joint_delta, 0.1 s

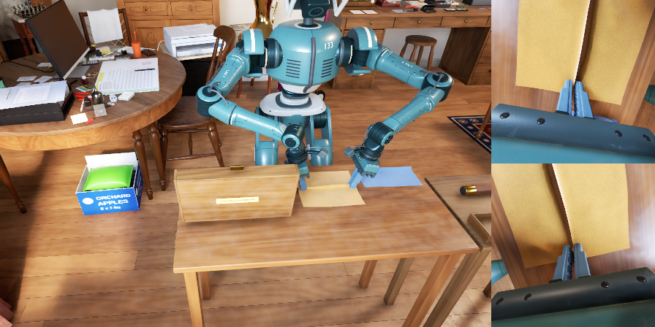R joints 76 32 -95 96 -97 66 -26, 455 -68 775, 1 25 -97, 100 -1 0, 6. L joints 80 38 -101 97 -92 63 -33, 457 110 775, -1 -24 -97, -100 2 0, 6. Torso joints 331. Base. Camera 1341 -342 1529, -81 7 -59, 8 100 0

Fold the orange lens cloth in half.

R500494499488504505494495 L497499500495499497501502 B500500500
